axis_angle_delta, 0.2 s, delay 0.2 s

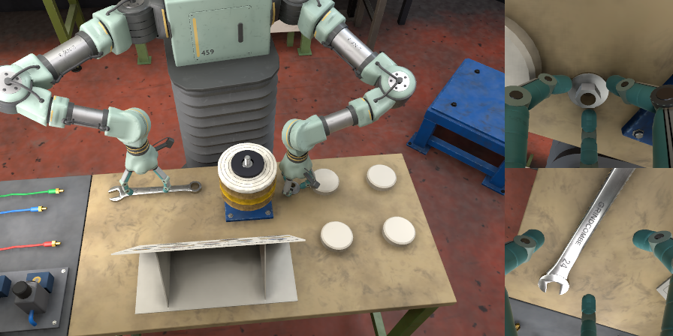R 317 -271 869, 4 -1 -100, 99 -11 4, 100, tips 0 -58 147, 50 29 146, -50 29 146. L 384 152 819, 0 0 -100, 77 -64 0, 42, tips 0 29 146, 25 -15 147, -25 -14 146. Base. Camera 1101 -131 1936, -58 13 -80, 21 98 0

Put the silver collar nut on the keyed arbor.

right gripper: 10.1; thumb: 0.0 0.0 0.0; index: 0.1 0.0 0.0; middle: 0.0 0.0 0.0
left position: 0.0 0.0 0.0; gripper: 1.9; thumb: 0.0 -1.1 0.0; index: -1.1 0.6 0.0; middle: 0.9 0.5 0.1
